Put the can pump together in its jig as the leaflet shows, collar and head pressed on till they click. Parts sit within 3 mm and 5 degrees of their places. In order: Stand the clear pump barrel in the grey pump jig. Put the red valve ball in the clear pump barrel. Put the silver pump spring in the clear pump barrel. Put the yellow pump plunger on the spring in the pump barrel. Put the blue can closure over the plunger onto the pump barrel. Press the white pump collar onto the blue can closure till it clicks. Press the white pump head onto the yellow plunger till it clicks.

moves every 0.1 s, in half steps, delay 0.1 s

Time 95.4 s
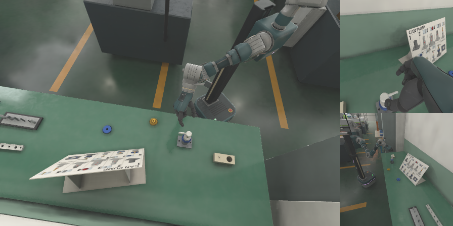C561 R533673334536584459425500434041t515508624i515585626m506544574r490541566l478539559e560693422

hold
hold
hold
hold
hold
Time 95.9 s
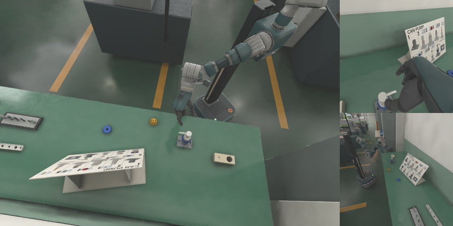C561 R532674334536584459425500434041t515508624i515585626m506544574r490541566l478539559e560693422

hold
hold
hold
hold
hold
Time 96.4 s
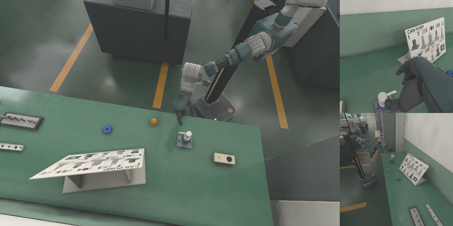C561 R532674334536584459425500434041t515508624i515585626m506544574r490541566l478539559e560693422

done
